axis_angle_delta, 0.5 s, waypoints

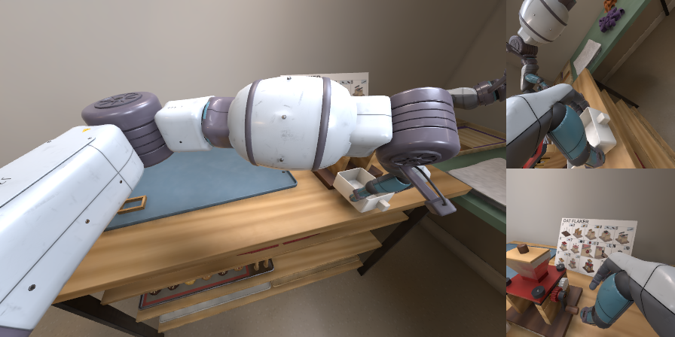R 736 -567 151, -7 53 -84, 98 19 4, 26, tips 21 26 153, 22 90 155, 9 54 93. L 531 -349 83, 35 7 -94, -18 98 1, 83, tips 22 -7 153, 29 -110 154, 6 -110 154. Camera 263 -9 402, 78 -8 -62, -11 -99 0

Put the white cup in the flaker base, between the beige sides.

right position: 0.0 0.0 0.0; thumb: 0.0 -0.1 0.0; index: 0.0 0.0 0.0; middle: 0.0 0.0 0.0
left position: 2.4 -6.2 -0.8; rotation: -0.83 -0.47 -0.31 0.4; gripper: 6.8; thumb: 0.0 -1.5 0.0; index: 0.0 0.9 0.0; middle: 0.0 0.6 -0.1
